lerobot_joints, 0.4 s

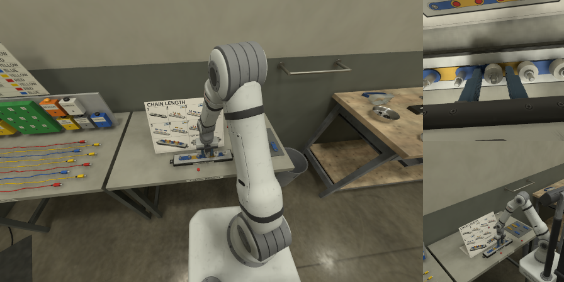R joints -17 31 123 0 25 15, 473 128 904, 0 0 -100, 4 -100 0, 36. Torso joints 552. Base. Camera 1 144 1580, 64 -5 -77, -8 -100 0
{"j1.pos": -17.2, "j2.pos": 31.1, "j3.pos": 123.4, "j4.pos": 0.3, "j5.pos": 25.4, "j6.pos": 14.6, "grip.pos": 33, "t1.pos": 552.4, "forward.pos": 0.0, "left.pos": 0.0, "turn_left.pos": 0.0}

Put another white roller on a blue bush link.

{"j1.pos": -17.7, "j2.pos": 26.4, "j3.pos": 122.9, "j4.pos": 0.3, "j5.pos": 30.6, "j6.pos": 15.4, "grip.pos": 33, "t1.pos": 552.4, "forward.pos": 0.1, "left.pos": 0.0, "turn_left.pos": 0.0}
